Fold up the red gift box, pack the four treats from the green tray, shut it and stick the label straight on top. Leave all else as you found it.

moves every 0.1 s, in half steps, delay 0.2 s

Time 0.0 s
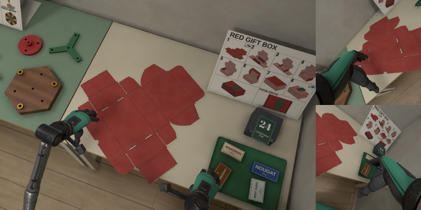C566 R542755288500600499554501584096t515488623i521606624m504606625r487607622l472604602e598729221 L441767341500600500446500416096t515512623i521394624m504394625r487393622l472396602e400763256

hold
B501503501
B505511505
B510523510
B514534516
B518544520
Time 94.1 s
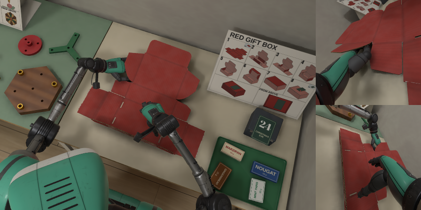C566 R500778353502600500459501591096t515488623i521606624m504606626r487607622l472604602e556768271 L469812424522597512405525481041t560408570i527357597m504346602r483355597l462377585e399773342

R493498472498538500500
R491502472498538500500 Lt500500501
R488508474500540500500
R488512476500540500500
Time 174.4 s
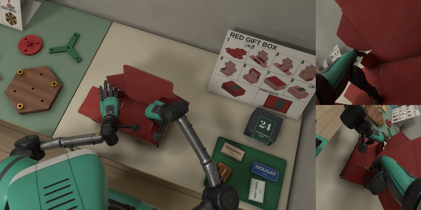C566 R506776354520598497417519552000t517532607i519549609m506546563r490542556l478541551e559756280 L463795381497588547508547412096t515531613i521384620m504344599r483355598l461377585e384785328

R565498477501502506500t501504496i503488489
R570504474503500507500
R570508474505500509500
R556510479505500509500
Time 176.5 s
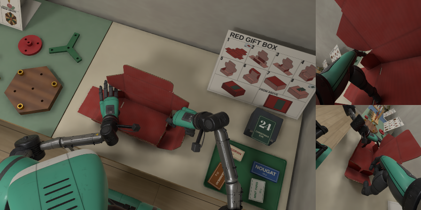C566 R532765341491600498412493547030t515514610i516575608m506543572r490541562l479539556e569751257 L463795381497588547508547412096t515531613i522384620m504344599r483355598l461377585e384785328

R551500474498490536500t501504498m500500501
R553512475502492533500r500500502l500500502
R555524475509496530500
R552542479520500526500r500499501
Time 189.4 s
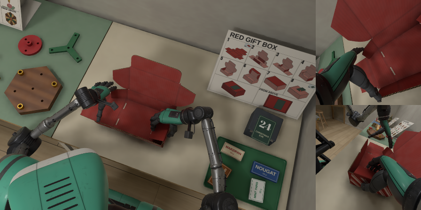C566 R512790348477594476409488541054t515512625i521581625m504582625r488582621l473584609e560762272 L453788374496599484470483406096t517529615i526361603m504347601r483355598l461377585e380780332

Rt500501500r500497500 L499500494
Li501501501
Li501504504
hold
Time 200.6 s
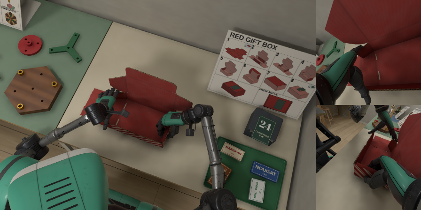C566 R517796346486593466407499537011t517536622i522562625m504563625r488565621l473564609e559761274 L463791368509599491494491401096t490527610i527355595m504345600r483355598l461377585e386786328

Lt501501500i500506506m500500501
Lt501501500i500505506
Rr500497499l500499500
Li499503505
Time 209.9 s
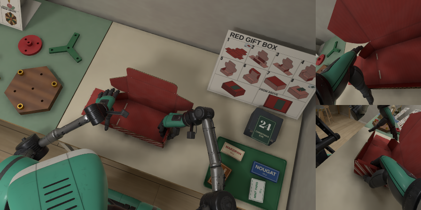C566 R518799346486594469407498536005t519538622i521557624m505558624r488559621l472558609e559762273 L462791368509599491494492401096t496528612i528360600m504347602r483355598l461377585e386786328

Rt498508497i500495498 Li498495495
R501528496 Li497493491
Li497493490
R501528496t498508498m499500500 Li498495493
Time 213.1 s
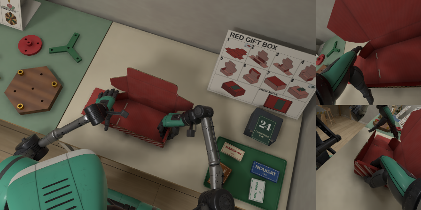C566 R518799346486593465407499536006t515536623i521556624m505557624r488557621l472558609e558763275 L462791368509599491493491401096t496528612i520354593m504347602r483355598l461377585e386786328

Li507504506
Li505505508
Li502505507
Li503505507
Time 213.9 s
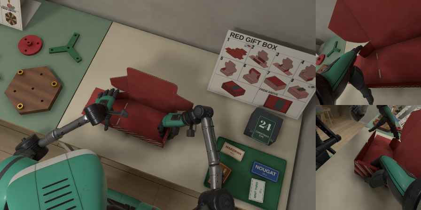C566 R518799346486593465407499536006t515536623i521556624m505557624r488557621l472558609e558763275 L462791368509599491494492401096t496528612i528358599m504347602r483355598l461377585e386786328

Li499501501
Li497497497
Li495494493
R502532490t501507498i500497499l501500500 L499500506i494493492
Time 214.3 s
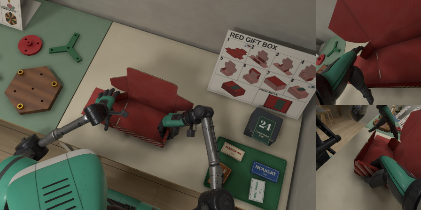C566 R518799346485592465407499536006t515536623i521556624m505557624r488557621l472558609e558763275 L462791368509599491494492401096t496528612i528360601m504347602r483355598l461377585e386786328

R502524490t500501500i500499500m500499500l501500500 L494494511i495495494
R502518490t500499500i500501500m500501500r500501500l500501500 L485486516i498498498
R503510492t500498500i500502500m500502500r500502500l500502500 L475482516i502503503
R503506492t501498500i500502500m500503500r500503500l500503500 L463480514i504503504
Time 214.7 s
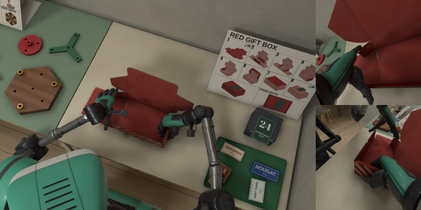C566 R518799346485592464407499536007t515535624i521557625m505557624r488558621l471558609e558763275 L461790369509599490493491401096t496528612i522352592m504347602r483355598l461377585e385785329

R503506492485502505500t501498500i500503500m500503500r500503500l501504500 L454482508i504503504
R503496494489502504500t500492500i500509500m500509500r500509500l501509500 L449482503502504500500
R504476499498504502500t500486501i500515501m500514501r500510500l501515501 L449484503504512499500
R504456501504504501500t500482501i500519501m500518501r500515501l500517501 L453488504504520499500
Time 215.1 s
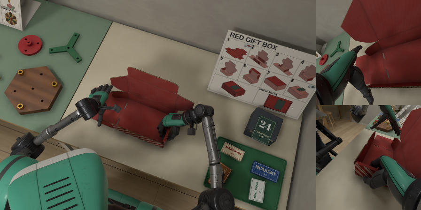C566 R518798345484590460407499536015t515532624i521561625m505562624r488562621l471563609e558762276 L452786371509599491493491401096t496528612i526356596m504347602r483355598l461377585e379784328

R501446504511504498500t500480501i500519501m500519501r500517501l500520500 L462492508505528497500i500501500
R499446506515504497500t500482500i500518500m500517500r500521501l500518498 L468494511507534497500
R497448508521506494500m499512500r500514500l502512498 L471496515509536495500
R492454509526506492500r500509500 L473496516509536495500
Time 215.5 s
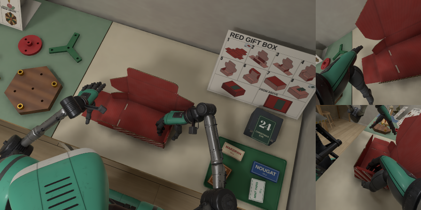C566 R518789346484592465408499539054t515512625i521582626m505581625r488579622l471584610e560760274 L444784373509599493477495403096t496528612i526357597m504347602r483355598l462377585e368782324

R488460512528506489500l501502500 L475496514509536495500
R475470518526506488500t500499500m500501500 L475496514509536495500
R457482527524506490500 L473496516509538495500
R440500532520506491500e491504519 L473496516509538495500
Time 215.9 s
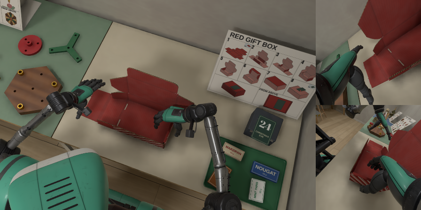C566 R516780349490598486410497543072t515503624i521590626m504590625r488591622l472592608e562758271 L438782376511599497450503414096t496528612i526357597m504347602r483355598l462377585e358779320

R431522535516504491500e484510524 L473496516509536495500
R438546530511504494500 L473498516509536495500
R456568519507502497500 L475496516509536495500
R476568508502502498500 L475496514509536495500
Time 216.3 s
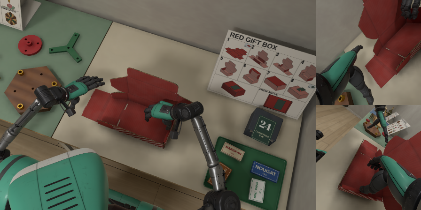C566 R505782356496600496411498545073t515503625i521590626m504591625r488591622l472591609e559760275 L433781379513599500431509428096t496528612i526357596m504347602r483355598l462377585e352776316

R491542503 L475496514509536495500
L473496516509536495500
L473496516511536496500
L473494516511538496500
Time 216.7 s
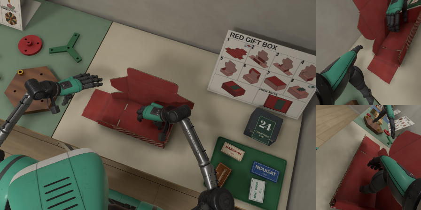C566 R500792358497600498411498546073t515503625i521590626m504591625r488591622l472591609e558763275 L428781382516599502415515449096t496528612i526357596m504347602r483355598l462377585e349774315

L475496516509538497500
L479496513507530497500
L489498506504516499500
hold
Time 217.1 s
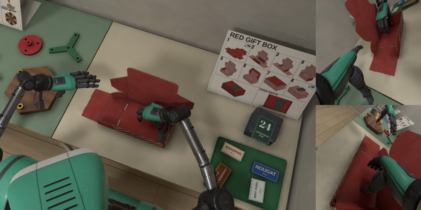C566 R500792358497600498411498546073t515503625i521590626m504591625r488591622l472591609e558763275 L423780386520598504406521474096t496528612i526357596m504347602r483355598l462377585e349773317

hold
hold
hold
hold
L500500498
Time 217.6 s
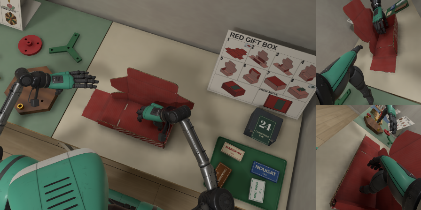C566 R500792358497600498411498546073t515503625i521590626m504591625r488591622l472591609e558763275 L422779386521598505405521478096t496528612i526357596m504347602r483355598l462377585e349773317

hold
R500502500
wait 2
R500518500502498498500
R502538498504498499500
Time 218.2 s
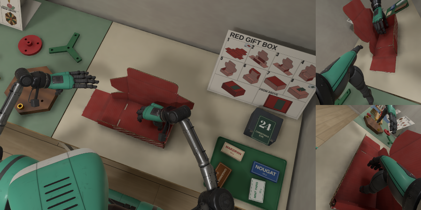C566 R500792358497600498411498546073t515503625i521590626m504591625r488591622l472591609e557763275 L422780386521598505405521478096t496528612i526357596m504347602r483355598l462377585e349773317

R502544498
R502536498502498498500 L502500500
R500528500
R500524498 L500500500
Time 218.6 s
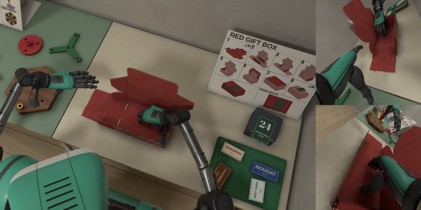C566 R501801357498600500410498544073t515503624i521590626m504591625r488591622l473591609e557766273 L423780386521598505405521478096t496528612i526357596m504347602r483355598l462377585e349773317

R502526498
R502532498
R504534499t500502500
hold
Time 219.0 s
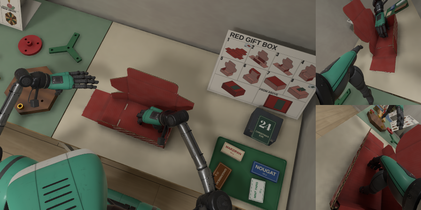C566 R500801358500600501410500544075t515501624i521590626m504590625r488591622l473591609e556766274 L422779385521598505405521478096t496528612i526357596m504347602r483355598l462377585e349773317

Rt500504501
hold
Rt499504501m500501501
R507530497t499505501
R507528497
Rt499505501
R505526497t499505501
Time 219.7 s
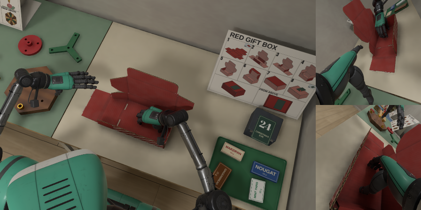C566 R500801358500600501410500544075t515501624i521591626m504591625r488591622l472591609e556766274 L422780385521598505405521478096t496528612i526357596m504347602r483355598l462377585e349773317

hold
Rt499504501i500501500
Rt500506500i500498500m500498500
Rt500510500i500496500m500497500
Rt500514500i500494500m500496500 Lt501501500
Ri500495500 Lt519491508
Rt500515500i500495500 Lt555464511
Lt575432498
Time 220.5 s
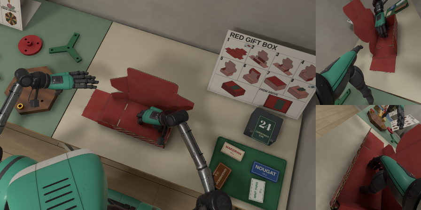C566 R501801358500600501410500544072t515503624i521588626m504591625r488591622l472591609e557766273 L422779385521598505405521478096t497528612i526357596m504347602r483355598l462377585e349773317

Lt563407472l499500501
Lt517402452
Lt483429461
Lt477465481i500500501l499500499
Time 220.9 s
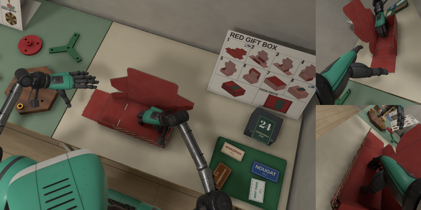C566 R501801357500600500410500544069t515504624i521586625m504590625r488591622l472591608e557766273 L422779385521598505405521478084t581451605i526357596m504347602r483355598l461376585e349773317

Lt487492499i501504505m500508508r500501502l499499498
Lt493506510i502510511m500552525r501523517l500509508
Lt488514516i502523519m501600505r505579518l506546519
Lt479518515i502526518m501601457r507604480l515579497
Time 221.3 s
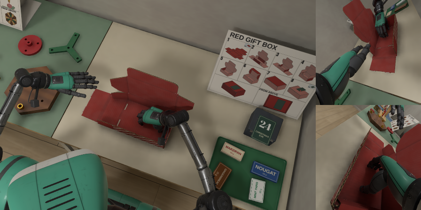C566 R501801357500600500410500544069t515504624i521586625m504590625r488591622l472591608e557766273 L422779385521598505405521478030t560400578i527359599m504352607r483356598l460378586e349773317

Lt479515509i501519512m501561440r506580444l517574461
Lt484508503i500509505m500516455r503532444l518537449
Lt493503498i500506503r501503472l507506468
Lt498503501m500500495l499500491
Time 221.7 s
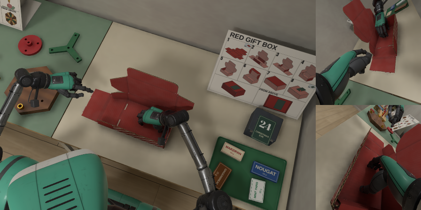C566 R501801357500600500410500544069t515504624i521586625m504590625r488591622l472591608e557766273 L422779385521598505405521478000t537418594i529385619m505460572r490463575l478462575e349773317

Rt500512500i500499500 L508500501498498500500r500500498l500500498
Rt500508500i500501500m500499500 L542492491498490500500t500502501r500500498l500500498
Rt500506500 L578484481498482500500t500501500
Rt500505500i500503500 L600478477500478500500
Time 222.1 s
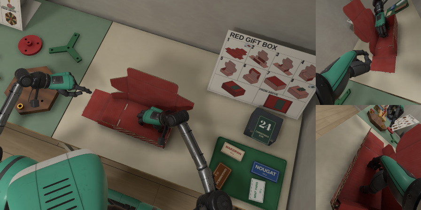C566 R501801357500600500410500544070t515503624i521586625m504590625r488591622l472591608e557766273 L423779385521598505405521477000t533421595i529390621m505460564r490463560l478463556e350773318

Rt500504501m500500501 L599478481500476500500
Rt500503501 L585482491500478500500
Rt500502501i500504500 L567486502500482498500
Rm500501500 L541492519500490498500
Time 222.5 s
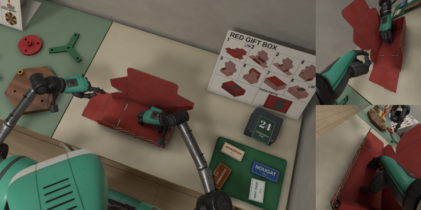C566 R501801357500600501410500544070t515503624i521587625m504589625r488591622l472591608e557766273 L442775381519598507410521462000t533422594i529390621m505460564r490463558l478463554e356774324

L523496532
Rt500502500 L511500543500498500500
L508502544
L511504543i499500500
